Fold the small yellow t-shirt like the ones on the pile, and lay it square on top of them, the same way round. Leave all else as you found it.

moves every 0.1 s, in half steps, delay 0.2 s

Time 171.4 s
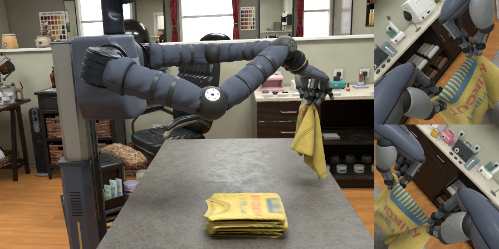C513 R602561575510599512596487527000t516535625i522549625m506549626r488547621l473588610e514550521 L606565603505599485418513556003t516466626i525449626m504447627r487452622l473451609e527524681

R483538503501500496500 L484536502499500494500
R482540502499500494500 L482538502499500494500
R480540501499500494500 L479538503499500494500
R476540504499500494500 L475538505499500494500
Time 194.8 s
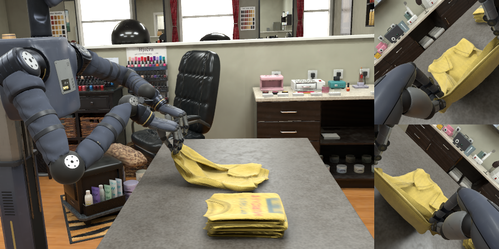C513 R484600587520598507596479516000t510543624i519550625m502554628r487547622l472549609e411590516 L489600632519598489409522536000t516463625i520446626m504449626r487453622l472451610e428551723

R462542506499502490500e456514490 L466546509499500490500
R464542507499500490500 L467544507499502490500
R465544506499500490500 L467542507499502490500
R465542506498502492500 L468540505498502492500e476514504
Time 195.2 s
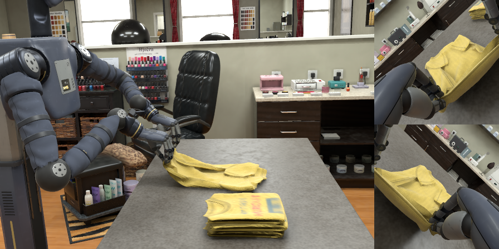C513 R475610589528596506595472514000t510543624i519550625m502554628r487547622l472549609e401594515 L481611635526596488411528537000t516463625i520446626m504449626r487453622l472451610e422555725

R463540505498502492500 L468540505498500492500i500517493e477514502
R466538504499502490500 L470538506498502489500e475514502
R468536505498502489500 L468536505498502489500
R470534506498502489500 L471532505499502490500
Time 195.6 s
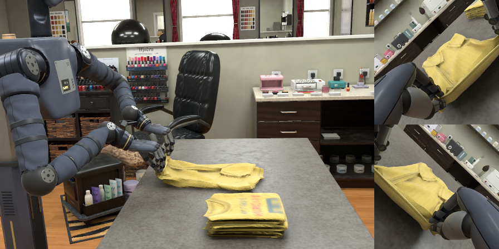C513 R468619590534594504593466514000t510543624i519550625m502554628r487547622l472549609e392597514 L474619636532594487414534537000t516463625i521446626m504449626r487453622l472451610e416558726

R472530506498502492500 L473528504498502492500
R476526504500502493500 L479524503500502493500
R484516502 L487516501
L494506501
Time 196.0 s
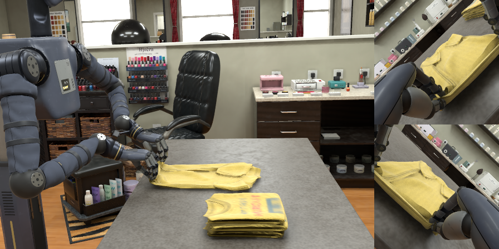C513 R462626592541591503590459513000t510543624i519550625m502554628r487547622l472549609e383598514 L468626637539591485417541538000t516463625i523447626m504449626r487453622l472451610e411562726

hold
hold
hold
hold
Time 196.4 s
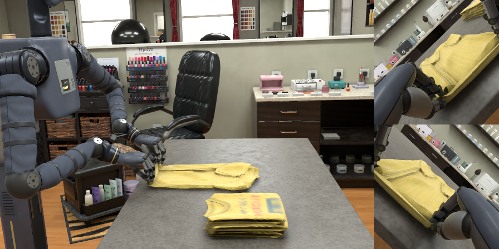C513 R460628592543590503590457512000t510543624i519550625m502554628r487547622l472549609e381598514 L467628637540590485418543539000t516463625i523447626m504449626r487453622l472451610e409563726

hold
R499498502498500496500t507521492i501489496m502491496r500503500l500503500 L500498500498500496500t501478491i497512495m501504497r500497500l499497500
R499498502498500492500t506503498i502504500m502504498r499511501l498513502 L498496499497500493500t500495497i498498499m500492500r500489501l497488501
R496498502498500492500t505481501i502520501m501514499r499522502l499525501 L496498499498500492500t499514499i499483500m500480500r498472502l498476501
R496496499500500493500t505475500i500526500m501517499r500522500l501525499 L496498499498500492500t499521500i500480499m500476500r499472501l501479500
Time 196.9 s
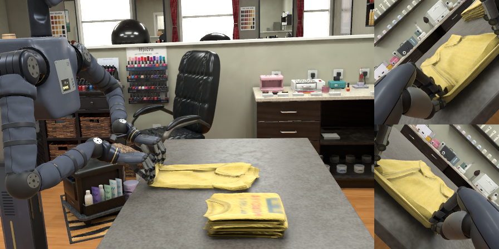C513 R460628592544590502589456513000t510542625i520550626m503555628r487549622l472551610e381599515 L467628637542590485419544538000t516462625i521446626m504448626r487451622l472449610e409563726

R497496501500500493500t503476500i500522498m501513499r501514499l502515498 L497498501498500492500t499521501i500483499m500483500r501483499l502486499
R497498501498500492500t500489499m500510499r501509499l501508499 L497498501500500493500t500511500i500490499r502495498l502492499
R497498501498500492500i500503500r501506499 L497498501500500493500t500503500i500496500l501494499
R497496501498500492500m500504500 L497498501498500492500
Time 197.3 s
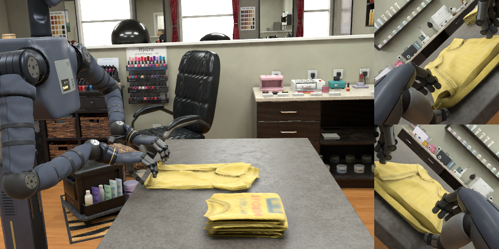C513 R460627592549587502586451513038t515520625i521574626m504571626r487571622l472576610e379599515 L466627637546587484421549538039t515480624i521427626m504425626r486423623l472426610e408564726

R497498501r500502500 L497498501
hold
hold
hold
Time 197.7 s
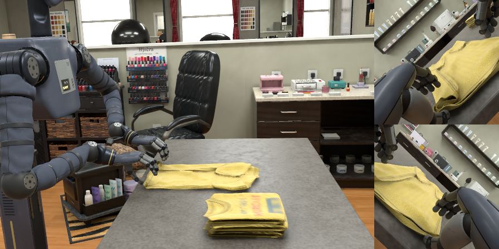C513 R459626592553585501584447514046t515516624i521577626m504577625r488577622l472580610e378599515 L466627637551585483424553538045t515483624i521423626m504423626r488423622l472420609e406564726

hold
hold
R503498499502502511500t500496500i500504500m500504500r500504500l501504500e512500500 L502498497502496511500t500503500i500497500m500497500r500496500l500497500
R504498498505506522500t500491500i500510500m500509500r500509500l501508500 L504498493505494522500t500510500i500491500m500491500r500490500l501493500
R506498499504506527500 L504498491504494527500t500509500
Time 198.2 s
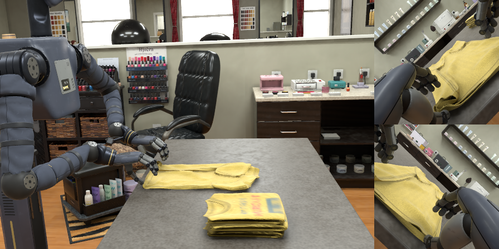C513 R459626592552585501584448513046t515516624i521577626m504577625r488578622l472580610e378599515 L466627637550585483423552537045t515483624i521423626m504423626r488423622l472420609e406564726

R504500501503506528500l500504499 L503498492504494527500
R503498499503506528500 L502498494505494529500l500499500
R504500498503508528500 L502498494505492529500l499499500
R504500498504508527500l500501500 L502500494504492527500l499499500
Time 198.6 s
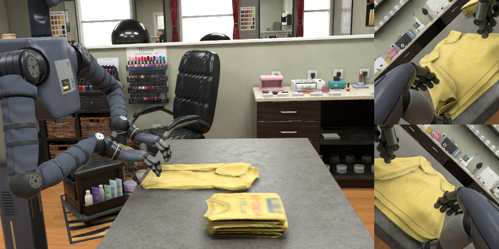C513 R460627592537593501592463509063t515508624i521586626m504586625r488586622l473588609e381600517 L466627636536593488414538535062t515492624i521414626m504415626r488413622l473413609e410564725

R501502498502506525500e525502514 L502502494505494525500l500498500e531496489
R498504499502506523500 L499506497505494522500l500499500
R496508499502506518500 L494510498505496518500
R490510501502504516500 L490510501505496515500
